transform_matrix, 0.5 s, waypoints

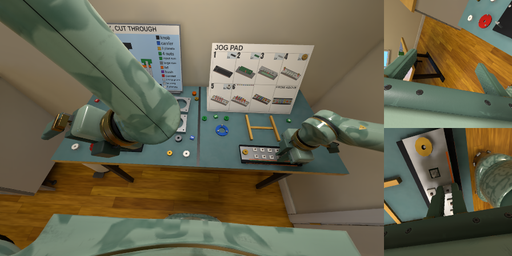R 384 -334 800, 1 2 -100, -100 1 -1, 14. L 291 242 1047, 3 85 -53, 20 -52 -83, 110. Base. Camera 158 3 1311, 56 3 -83, 5 -100 0
right matrix: -0.008 -1.000 0.009 0.384 -1.000 0.008 0.018 -0.334 -0.019 -0.009 -1.000 0.800; gripper: 0.014
left matrix: 0.979 0.200 0.029 0.291 0.081 -0.521 0.850 0.242 0.185 -0.830 -0.526 1.047; gripper: 0.110
base: 0.000 0.000 0.000

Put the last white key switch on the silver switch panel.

right matrix: -0.008 -1.000 0.002 0.384 -1.000 0.008 0.009 -0.334 -0.009 -0.002 -1.000 0.792; gripper: 0.000
